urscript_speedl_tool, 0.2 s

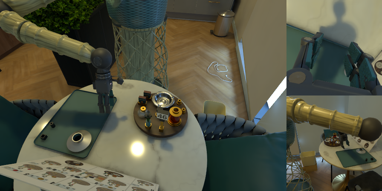R -190 608 513, -3 95 -32, -7 -32 -94, 56. Camera 1431, -2 72 69, 100 3 0

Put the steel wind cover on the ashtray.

speedl(in_tool([-0.123, 0.171, 0.069, 0.40, 0.01, 0.05]), a=5)
rq_move(127)
